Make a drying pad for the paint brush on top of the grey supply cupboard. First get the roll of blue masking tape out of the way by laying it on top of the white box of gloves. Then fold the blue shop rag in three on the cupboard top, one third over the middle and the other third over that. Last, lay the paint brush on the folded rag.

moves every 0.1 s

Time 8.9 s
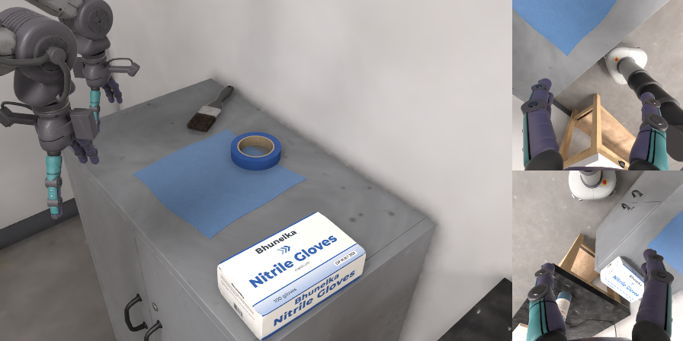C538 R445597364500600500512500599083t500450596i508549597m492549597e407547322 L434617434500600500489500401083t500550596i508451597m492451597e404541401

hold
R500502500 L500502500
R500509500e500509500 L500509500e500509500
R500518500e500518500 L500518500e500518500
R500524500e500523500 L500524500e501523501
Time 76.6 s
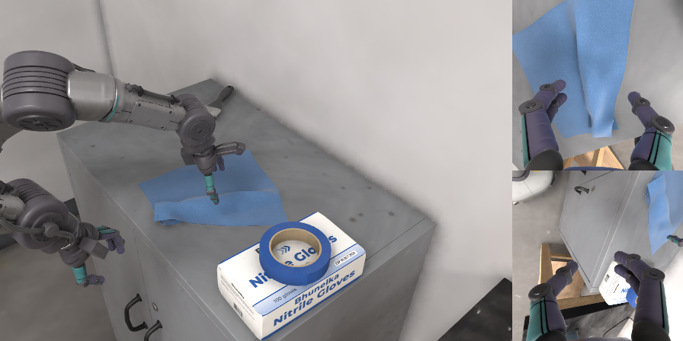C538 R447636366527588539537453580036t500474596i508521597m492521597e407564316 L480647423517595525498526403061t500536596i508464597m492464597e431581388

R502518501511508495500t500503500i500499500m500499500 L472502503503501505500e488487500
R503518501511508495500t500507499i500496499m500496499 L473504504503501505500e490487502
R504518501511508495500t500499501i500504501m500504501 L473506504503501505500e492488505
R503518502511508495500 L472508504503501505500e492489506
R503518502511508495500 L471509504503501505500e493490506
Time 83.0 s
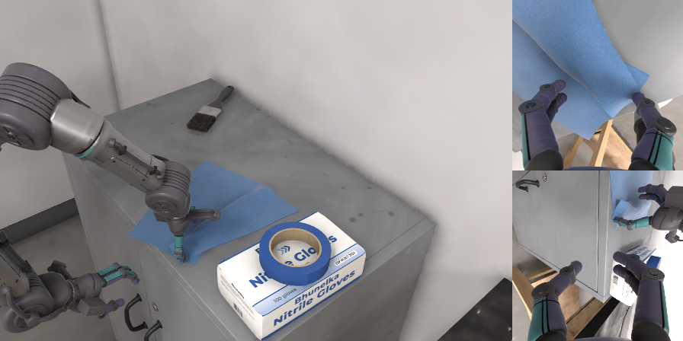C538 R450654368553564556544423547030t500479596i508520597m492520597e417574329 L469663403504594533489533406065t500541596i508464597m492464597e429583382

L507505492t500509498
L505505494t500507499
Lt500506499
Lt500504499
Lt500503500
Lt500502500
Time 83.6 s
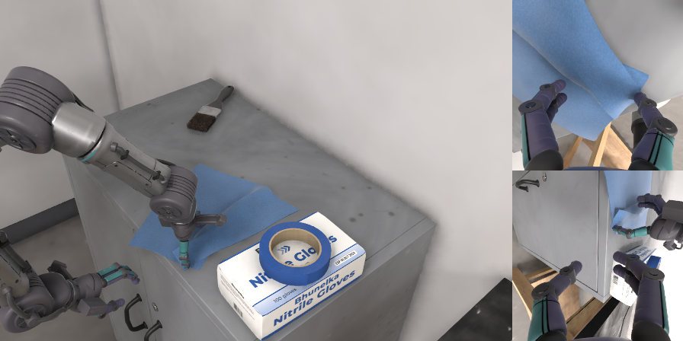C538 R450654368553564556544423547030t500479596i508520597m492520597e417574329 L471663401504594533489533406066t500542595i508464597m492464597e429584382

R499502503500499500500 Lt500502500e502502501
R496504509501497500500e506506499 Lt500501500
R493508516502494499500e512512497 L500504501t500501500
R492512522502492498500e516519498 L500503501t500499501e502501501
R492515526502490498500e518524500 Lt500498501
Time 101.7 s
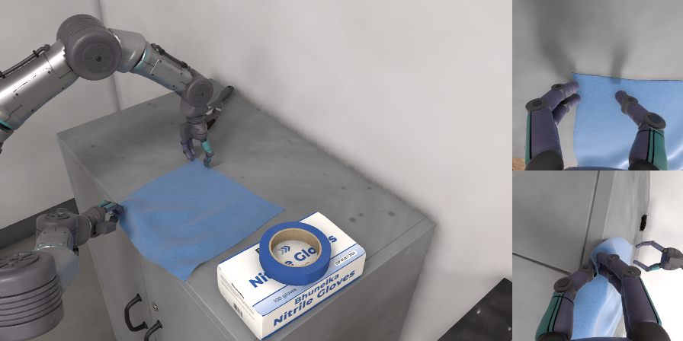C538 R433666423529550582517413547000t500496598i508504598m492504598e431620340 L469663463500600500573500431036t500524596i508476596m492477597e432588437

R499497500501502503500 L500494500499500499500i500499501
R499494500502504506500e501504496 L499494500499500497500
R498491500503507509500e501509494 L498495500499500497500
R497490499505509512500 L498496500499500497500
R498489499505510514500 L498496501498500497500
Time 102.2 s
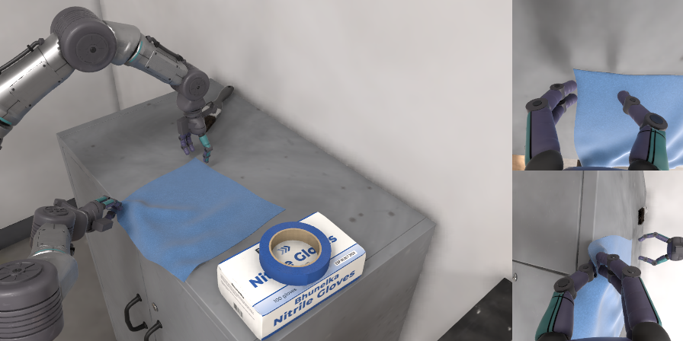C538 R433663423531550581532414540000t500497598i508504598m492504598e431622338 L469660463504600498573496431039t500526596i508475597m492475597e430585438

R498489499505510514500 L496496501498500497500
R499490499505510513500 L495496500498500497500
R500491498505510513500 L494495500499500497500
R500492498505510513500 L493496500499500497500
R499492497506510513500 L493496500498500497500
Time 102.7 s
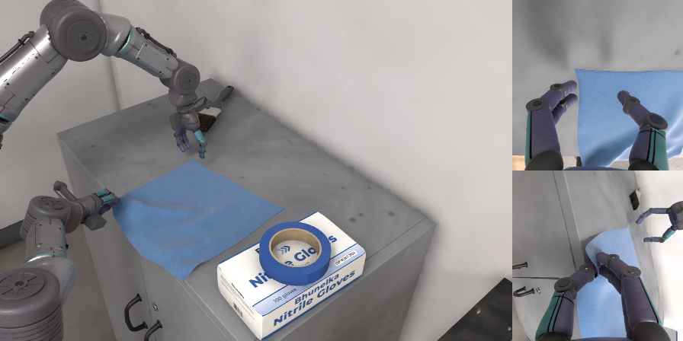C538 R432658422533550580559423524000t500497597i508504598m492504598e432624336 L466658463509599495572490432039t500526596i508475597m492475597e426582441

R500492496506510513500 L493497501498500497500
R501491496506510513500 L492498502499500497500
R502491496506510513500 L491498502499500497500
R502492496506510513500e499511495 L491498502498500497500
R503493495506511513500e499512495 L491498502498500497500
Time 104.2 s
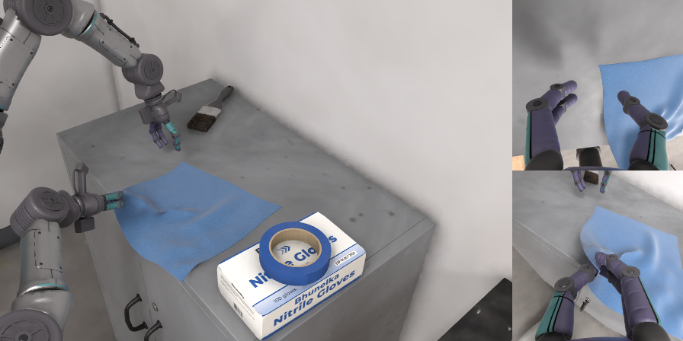C538 R437650415541550576591470471000t500498597i508503598m492504598e431634328 L454657466522597488570475433039t500526596i508475597m492475597e411576449

hold
hold
L499499497499499499500
L498499494499498498500
L496499490498497498500
L495500486496497498500
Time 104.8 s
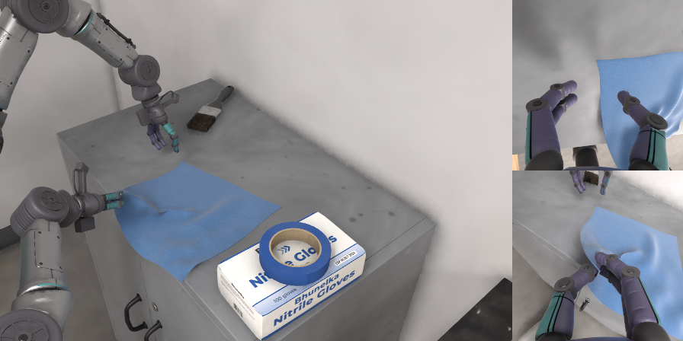C538 R438650415541550576591470471000t500498597i508503598m492504598e431633328 L453656463525596487571473435039t500526596i508475597m492475597e410575449

L495501484496497498500
L495501485496496497500
L495501486496496497500
L495501486496496497500
L495501486496497498500
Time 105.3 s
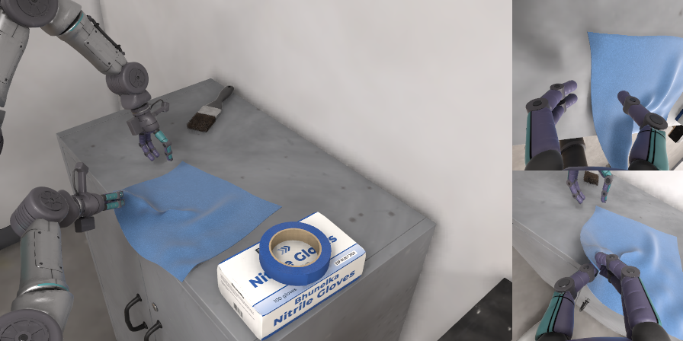C538 R438650415541550576591470471000t500498597i508503598m492504598e431633328 L451657456530593481574465443039t500526596i508475597m492475597e406574449

L495501487496497498500
L494502488496496497500e494499502
L494502488496496497500e496499500
L493504487e498499499
L493506487e499500499
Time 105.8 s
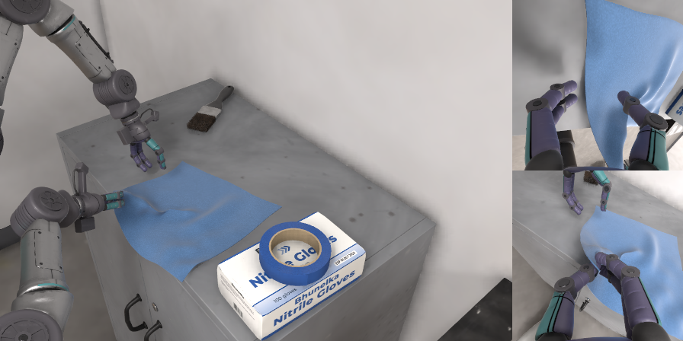C538 R438650415541550576591470471000t500498597i508503598m492504598e431633328 L448658449535591477575458449039t500526596i508475597m492475597e403573450

L492508487e500502502
L492510488e500504504
L493509489
L496507490
L501504491
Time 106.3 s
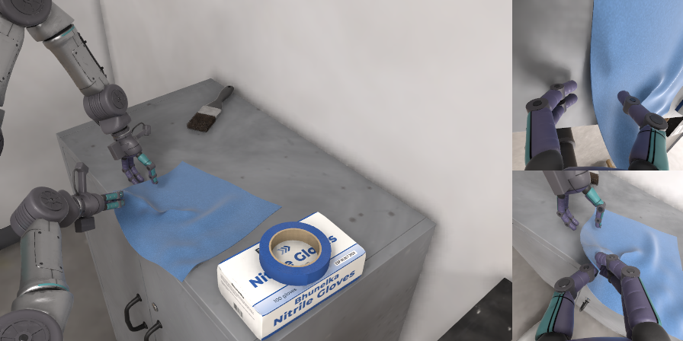C538 R438650415541550576591470471000t500498597i508503598m492504598e431633328 L444663443535591477575458449039t500526596i508475597m492475597e403575451

L505502491
L510500491
L514500491499500500500
L514500493
L511500495
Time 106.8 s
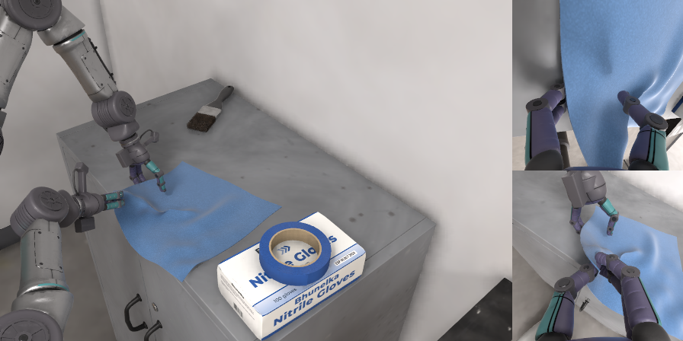C538 R438650415541550576591470471000t500498597i508503598m492504598e431633328 L449663438535591476575458450039t500526596i508475597m492475597e408576450

L506499498
hold
hold
hold
L501500502
L503500505
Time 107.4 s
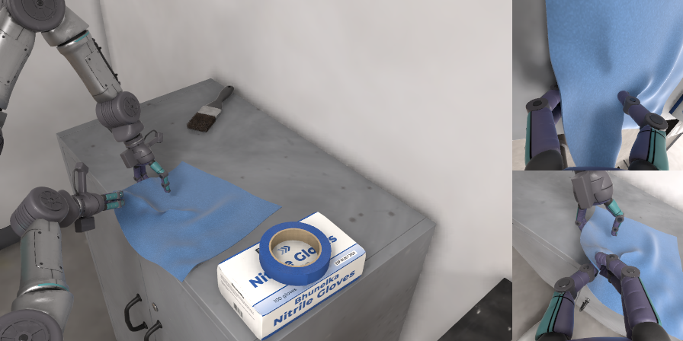C538 R438650415541550576591470471000t500498597i508503598m492504598e431633328 L451663438535591476575458450039t500526596i508475597m492475597e409576449

L505500507
L506499508
L507499509
L507499510
L507499509
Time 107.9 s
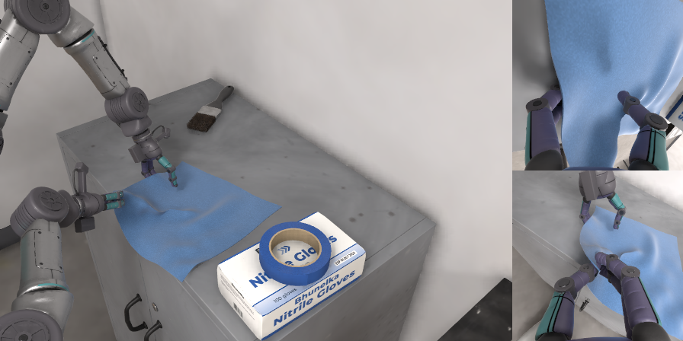C538 R438650415541550576591470471000t500498597i508503598m492504598e431633328 L455663442535591476575458450039t500526596i508475597m492475597e411576449

L506499509
L506499509
L507499510
L507500509
L507500509500501500500
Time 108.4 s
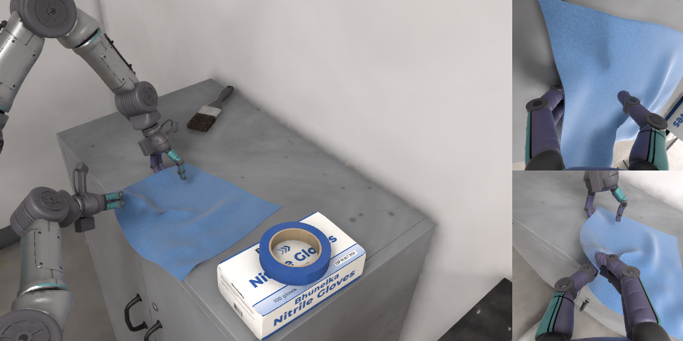C538 R438650415541550576591470471000t500498597i508503598m492504598e431633328 L458663447535591476575458450039t500526596i508475597m492475597e413578449

L506500508
L506500508500501500500
L505500509500501500500
L505500509
L506500509500501500500
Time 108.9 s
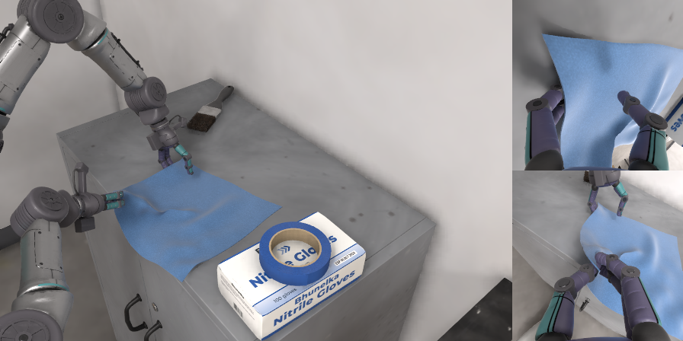C538 R438650415541550576591470471000t500498597i508503598m492504598e431633328 L462663452535591476574458448039t500526596i508475597m492475597e416580449

L507500509
L507500507500501500500
L505500505
L503500503
hold
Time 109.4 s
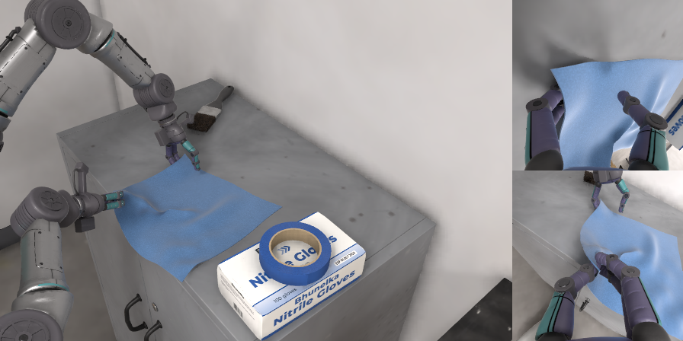C538 R438650415541550576591470471000t500498597i508503598m492504598e431633328 L465663455534591475574458447039t500526596i508475597m492475597e418582449

hold
L499499500
hold
Lt500498500i500502500m500502500
Lt500495500i500505500m500505500
hold
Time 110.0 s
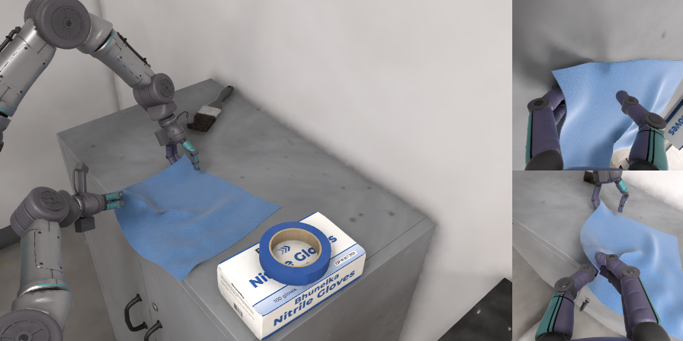C538 R438650415541550576591470471000t500498597i508503598m492504598e431633328 L464663455534591475574458447036t500524596i508476597m492476597e418582449

Lt500495500i500505500m500505500
Lt500494500i500505500m500505500
Lt500494500i500505500m500505500
Lt500494500i500505500m500505500
Lt500494500i500505500m500505500
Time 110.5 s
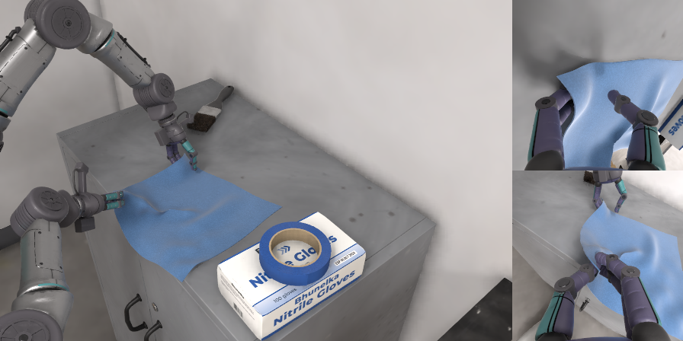C538 R438650415541550576591470471000t500498597i508503598m492504598e431633328 L464663455534591475574458447019t500515596i508484597m492484597e418582449

Lt500494500i500505500m500505500
Lt500494500i500505500m500505500
Lt500494500i500505500m500505500
Lt500494500i500505500m500506500
Lt500494500i500505500m500506500
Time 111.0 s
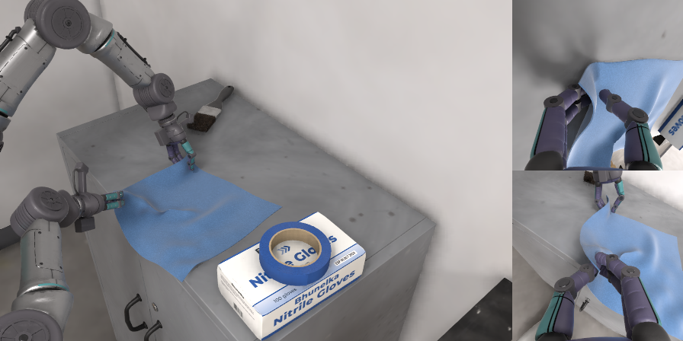C538 R438650415541550576591470471000t500498597i508503598m492504598e431633328 L464663455534591475574458447004t500506596i508491597m492491597e418582449

Lt500494500i500505500m500506500
Lt500494500i500505500m500506500
Lt500494499i500506499m500507499
Lt500496499i500508499m500508499
Lt500497498m500510498
Li500509498
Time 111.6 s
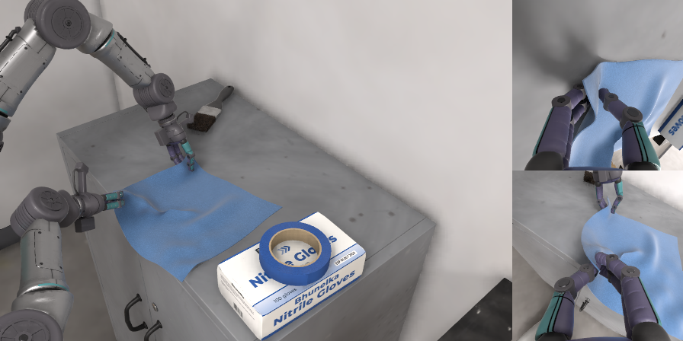C538 R438650415541550576591470471000t500498597i508503598m492504598e431633328 L464663455534591475574458447000t500506598i508494599m492495599e418582449

Lt500492497i500506498m500507497
Lt500486493i500509495m500510494
Lt500481490i500513493m500514492
Lt500480489i500515492m500516492
Lm500516492
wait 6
R500500500501502502500 L502497500502501502500
R500500499502503504500 L504493501505501503500
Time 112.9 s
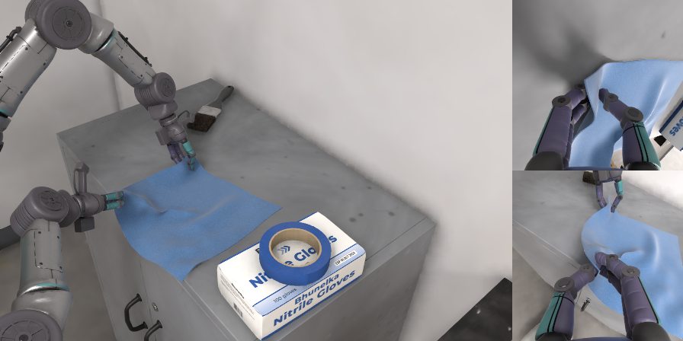C538 R438650415541550576591471470000t500498597i508503598m492504598e431634328 L465663455533591476574459447000t500505598i508494598m492495599e418582448

R501500499503505505500 L507489501508502505500
R502499499504506507500 L508487502509502506500
R502499499504506507500 L509488501509502507500
R502499498504506507500 L509489500510502508500
R502499498504507508500 L510491498510502508500
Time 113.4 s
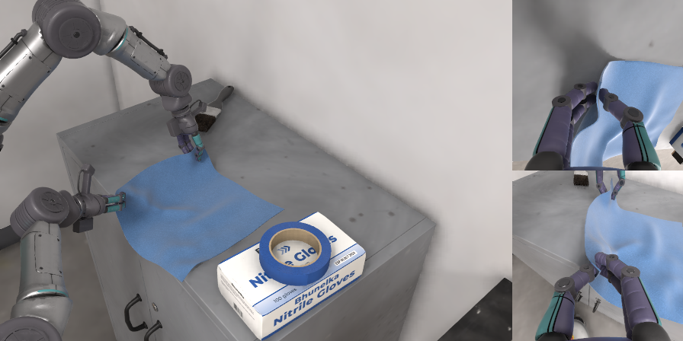C538 R439650414543550575590486458000t500498597i508503598m492504598e430637328 L469657456520598492576479438000t500505598i508494598m492495599e426578436

R503500497504507508500 L511492496509502508500
R503500497504507507500 L512493496508501509500
R503500497504506507500 L511494495509501509500
R503501497504506507500 L511495494509502508500
R504501496504507507500 L510496493508502508500
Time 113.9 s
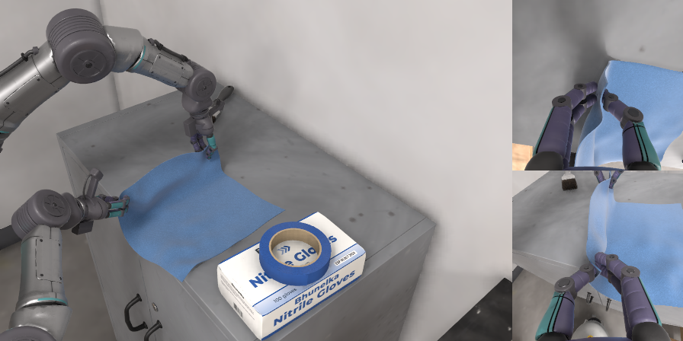C538 R440650413545550574585501447000t500498597i508503598m492504598e429640328 L475654454505600508575501434000t500505598i508494598m492495599e434581423

R503501497504506506500 L508497494507501507500
R501501498503504504500 L506498495505500505500
R500501499 L503499497
L501499499501500501500
hold
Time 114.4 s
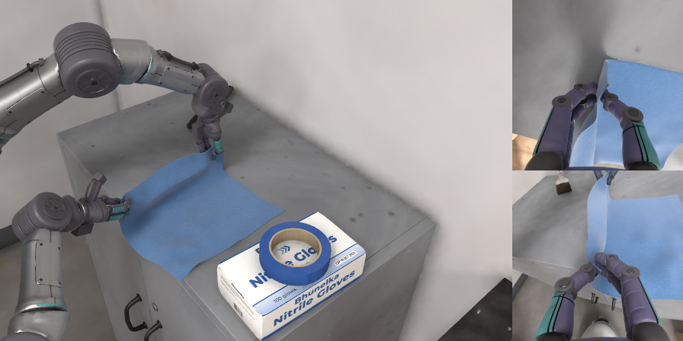C538 R441651412546550573582507443000t500498597i508503598m492504598e428642327 L477653452499599514574510434000t500505598i508494598m492495599e437585418

hold
hold
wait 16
R501499499501502502500e497505500 L501500499502501500500
R502499498503503505500 L502500498504501501500
R503500496504505507500 L504500498506500502500
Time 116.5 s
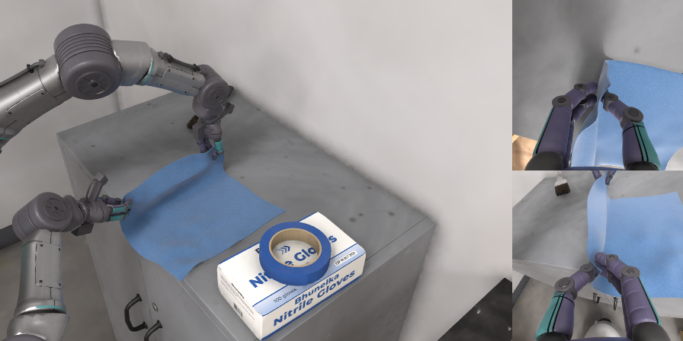C538 R442651412546550573580511441000t500498597i508503598m492504598e427643327 L478653452498599517574513434000t500505598i508494598m492495599e438585416

R503502495505507508500 L506500497507500503500
R503502496506508509500 L506500497508501503500
R503501496506508509500 L506500496508501503500
R503501496506507509500 L506500496508501503500
R504502495506507509500 L506501497509501503500
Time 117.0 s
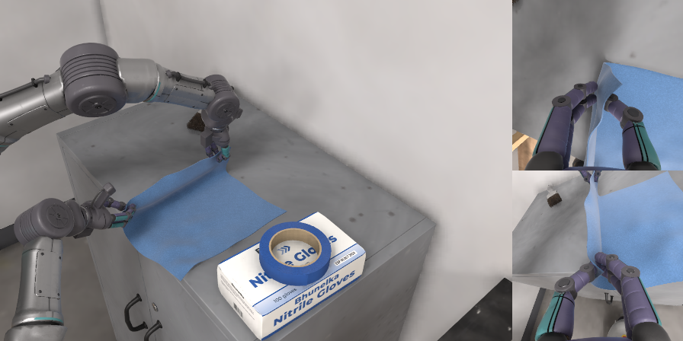C538 R443652409548550572569530434000t500498597i508503598m492504598e425647326 L481653450493595531572526436000t500505598i508494598m492495599e441590410

R504502495506508510500 L506501497509500503500
R503501496506508510500 L506501497508500503500
R502501496506508509500 L505502498508501503500
R502502496506508509500 L504503497508501503500
R503502495506508509500 L504502497508500503500
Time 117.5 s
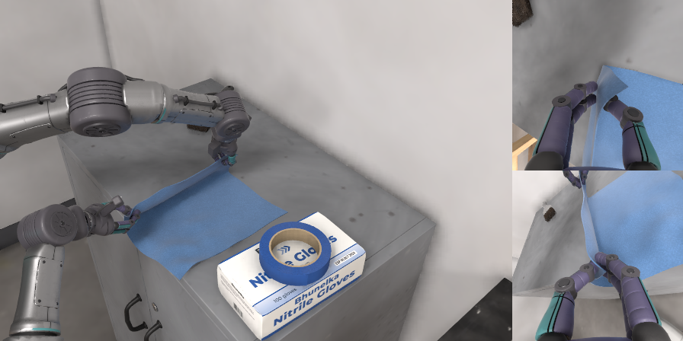C538 R445653408550550571552548429000t500498597i508503598m492504598e422651326 L483654449489589545570539440000t500505598i508494598m492495599e443596405

R503503495506508508500 L505501498508500504500
R502504496506508508500e490511500 L504502497508500504500
R502503496507508509500e490511501 L504503497508500504500
R502504496507508509500 L504504497508499504500
R502505496506508509500 L505504497508499504500
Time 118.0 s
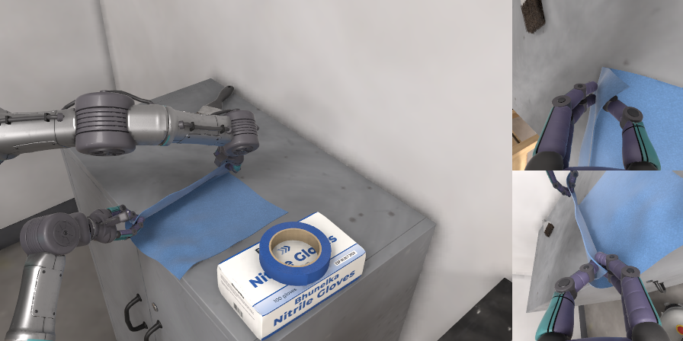C538 R447655406552549570533564430000t500498597i508503598m492504598e418656326 L485656447482580557567553447000t500505598i508494598m492495599e444603402

R503505496506508509500 L505503497508500504500
R503505496506508508500 L504503497508500504500
R501504497505506507500 L502503498507500503500
R500503498503504505500 L502503499505500502500
R499501499502503502500
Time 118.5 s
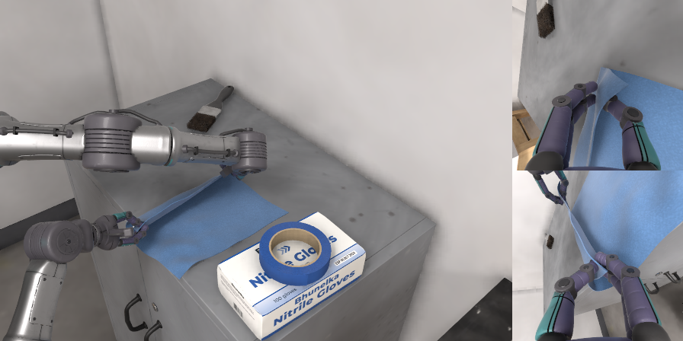C538 R448657404554550568516573434000t500498597i508503598m492504598e414659326 L487657445477571566563563455000t500505598i508494598m492495598e445611402

L500500501501500500500
R499500500500500500500
R499500499
R499499499
hold
R500500499501501501500 L501501500501500500500
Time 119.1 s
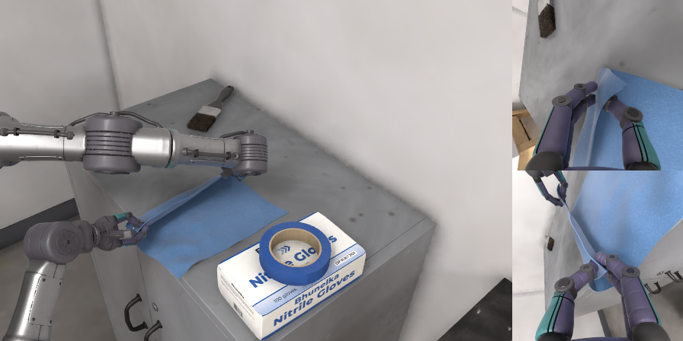C538 R448657404554550568514574434000t500498597i508503598m492504598e414660326 L487658445477571567563563455000t500505598i508494598m492495598e445612402

R501502498502502503500 L501502498502500501500
R503505498503503505500 L502504497503500502500
R504508497504504506500 L503505495504500502500
R504509497504505506500 L503506495505500502500
R503508497504505506500 L503506495505500502500
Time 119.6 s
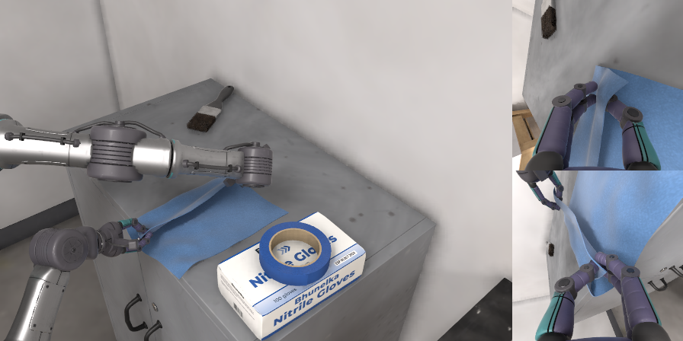C538 R450661403554550567503579438000t500498597i508503598m492504598e412661326 L488660443475565571561568459000t500505598i508494598m492495599e446618404

R503506498504505505500 L502505495504500502500
R503504498503504504500 L500504497503501501500
Le499507504
R500501499 Le499504505
L500499500500500500500e499505507
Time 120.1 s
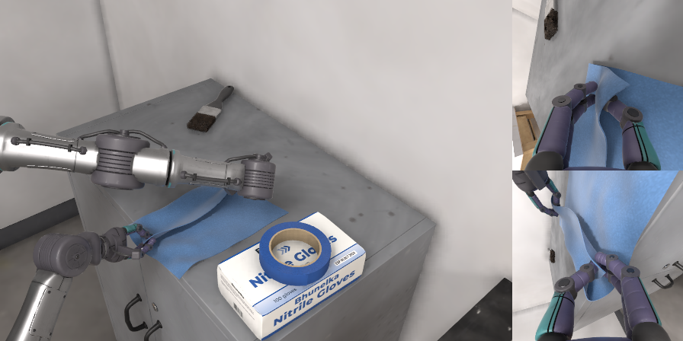C538 R451663402555550566496581442000t500498597i508503598m492504598e410663326 L489661442475562575560571462000t500505598i508494598m492495599e445623407

Le499505507
Re498502502
Le500500499
hold
R500499500
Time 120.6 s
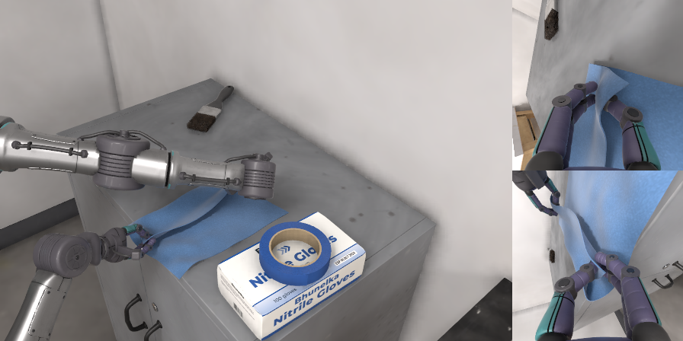C538 R451663402555550566496581442000t500498597i508503598m492504598e410663326 L489661442475562575560571462000t500505598i508494598m492495599e445624409

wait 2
Rt500516490
Rt500511493i500491495m500490494 Lt500487492i500510494m500511494
Rt500499497i500502497m500500497 Lt500499497i500501497m500501497
Rt500489499i500510499m500508498 Lt500508498i500494498m500493498
Rt500487500i500511500m500510499 Lt500509499i500493499m500491499
Rt500488500i500511500 Lt500509500i500493500m500491500
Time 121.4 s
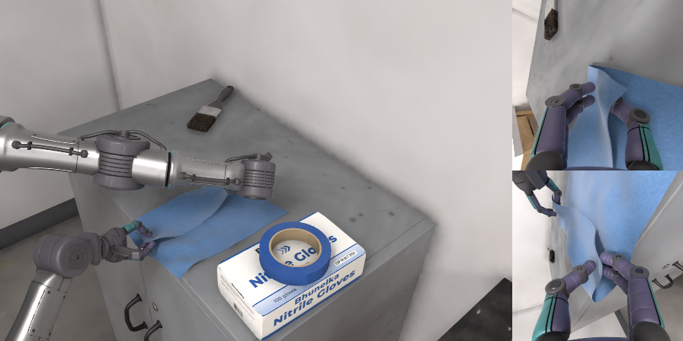C538 R451663402555551566496581442008t500490596i508510597m492509596e410663326 L489661442474562574560571462007t500510596i508491596m492491597e445624409

Rt500494500i500505500m500505500 Lt500505500m500495500
Rt500499500 Lt500501500i500498500
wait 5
Lm500501500
hold
hold
hold
R497499497 L502500498499500498500
R494499493500499499500 L506499496498501496500
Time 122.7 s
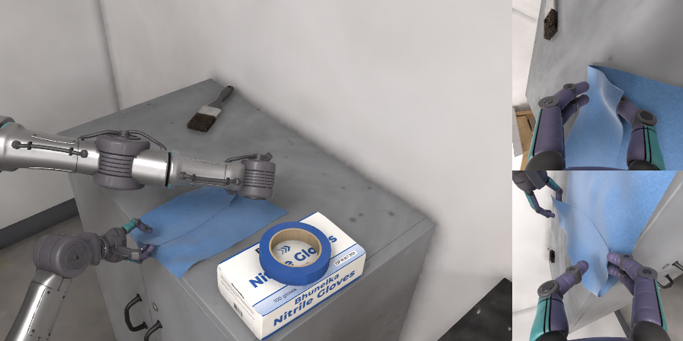C538 R451663402555551566496581442018t500485596i508515597m492514596e409663326 L489661441475562574560570462015t500514596i508486597m492487597e445624409

R491498489 L510499494496503493500e501493493
R490498487499499498500 L513500492495504491500
R491498487498499498500 L513500491495504490500
R493499488497498497500 L510500491495503490500
R495500489496496495500 L506499491494503490500
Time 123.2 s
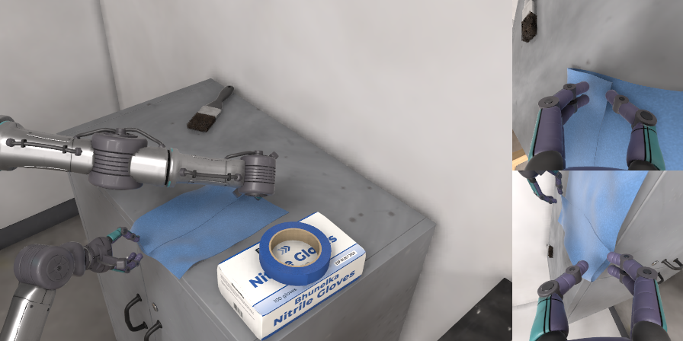C538 R447662396555550566500580440018t500485596i508515597m492514596e408664320 L495662437490571569568556453015t500514596i508486597m492487597e445619403

R496500490495495493500 L502499491493504491500
R496499491494495492500 L499497492492504493500e496474481
R496499491494494492500 L498495493491503494500
R497499491494494492500e504498489 L499493494490503494500
R498499492494494493500e504499491 L498492494490503494500
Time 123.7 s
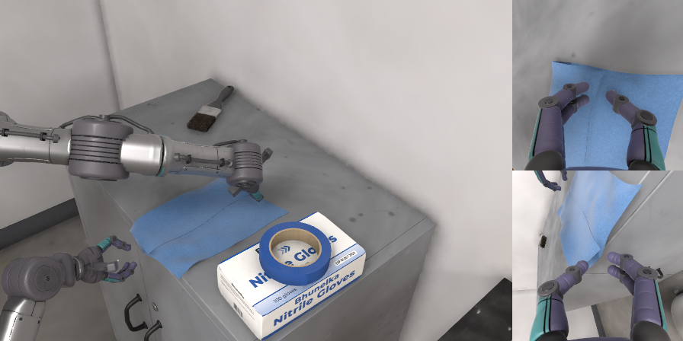C538 R445662391556550567517572432018t500485596i508515597m492514596e409663313 L496660433504582558571538441015t500514596i508486597m492487597e443607394

R498499493493495493500 L497489494490503495500
R498499494493495492500 L496487493490503495500
R498500496494494492500 L494486493490503494500
R499499497494494493500 L493487493490503494500
R499500498495495494500 L494489495492502496500
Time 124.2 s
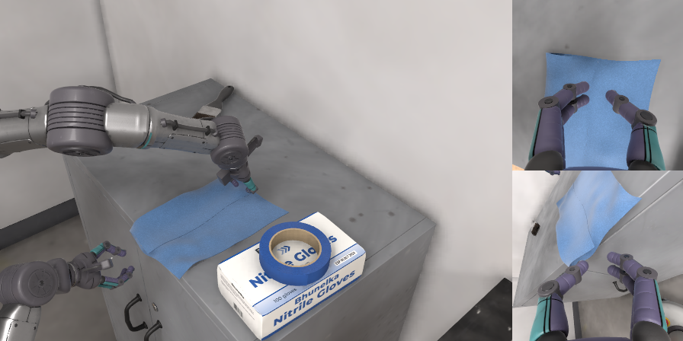C538 R444662388555550566532561427018t500485596i508515597m492514596e412661309 L494654429514589543570521432015t500514596i508486597m492487597e439593392

R499500500497497495500 L495491498494501497500
L496495499
hold
L500499500
hold
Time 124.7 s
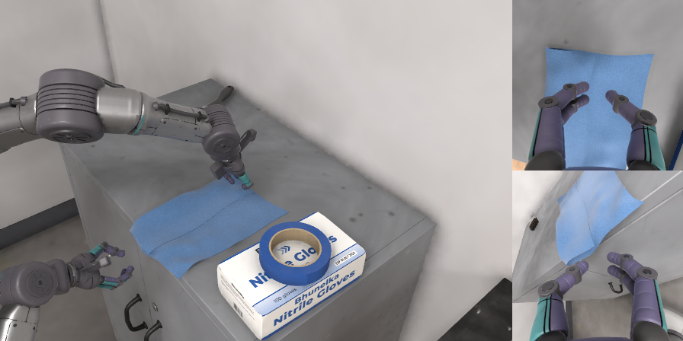C538 R444662388556550567538556426018t500485596i508515597m492514596e413660308 L492652428518591536570514430015t500514596i508486597m492487597e438589392

Rt500498500i500502500m500502500 L499500500499500500500t500502500i500498500m500498500
R501500498501501502500t500494500i500505500m500505500 L496500498498500501500t500506500i500495500m500494500
R503501497503503505500t500494500i500506500m500506500 L493500495497501502500t500509500i500492500m500491500
R504502496505506508500t500495500 L488502491495501503500t500511500i500489500m500489500
R505503495506507509500 L485503489493500504500t500511500i500488500m500488500
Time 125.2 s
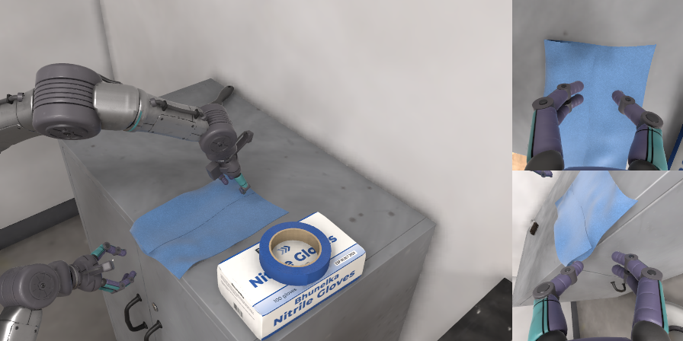C538 R445662387555551566531561427029t500480596i508520597m492519597e412661308 L489652426516593532569512429031t500522596i508480597m492480597e437587392

R506503493507508510500 L484504489492500504500t500512500i500488500m500488500
R506503493507508510500 L485504490492501504500t500512500i500488500m500488500
R505502493507508510500 L486505490492501504500t500512500i500488500m500488500
R505502493507508511500 L486506489492500504500t500512500i500488500m500488500
R505503493507508511500e492506501 L486507490492500504500t500512500i500488500m500488500
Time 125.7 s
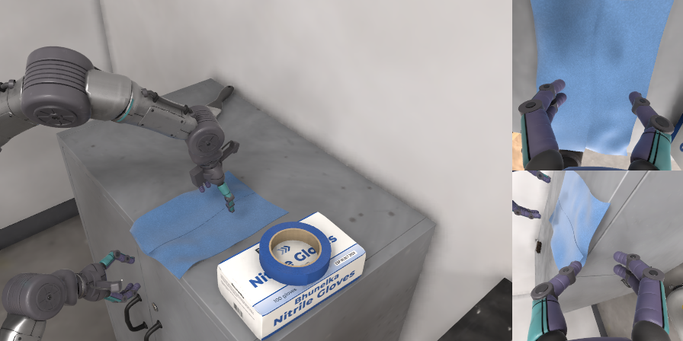C538 R448664383555552565508574433031t500478596i508521597m492521597e409662306 L481655420509598518568507427066t500539596i508462597m492462597e434582394

R505503494507508510500 L486507490492500504500i500491500m500491500
R506503494507508510500 L487508490492501504500
R506504494507508511500 L488508490492501504500
R506504494507508511500 L487508491492500504500
R505503494507508510500 L487509491493500504500
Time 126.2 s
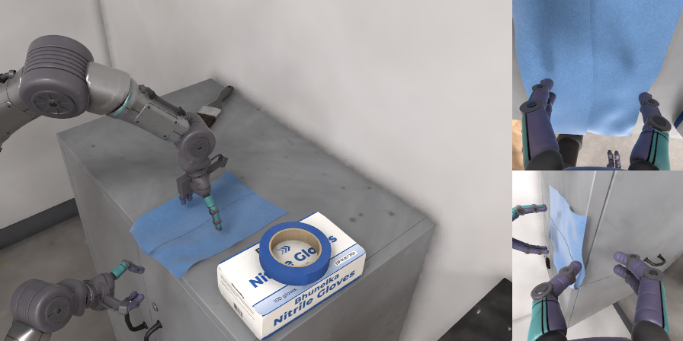C538 R451666380554555564483581444031t500478596i508521597m492521597e405665307 L474659415502600503567501426083t500548596i508453597m492453597e434580397

R505503494507508510500 L487510491496500502500
R505503495506508510500 L488511490
R504502496505507508500 L491510492
R503501497504505506500 L494508495
L497504498
